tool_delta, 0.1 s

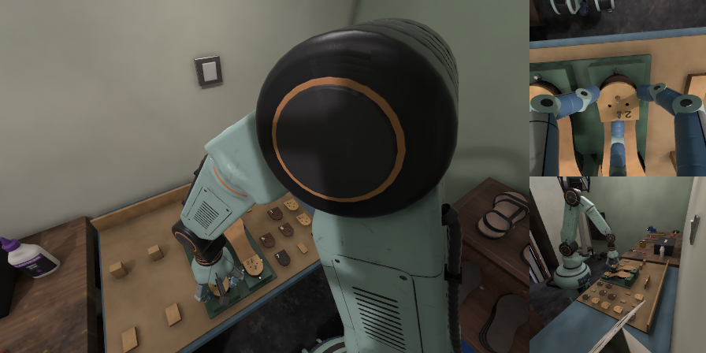R -120 598 236, 0 100 -1, -100 0 5, 47, tips 0 -32 146, 29 16 146, -25 15 146. Base. Camera 676, 0 68 73, 100 0 0

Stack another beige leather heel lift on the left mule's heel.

R500500509500500500485t500510496i487491495m512493496 B500500500
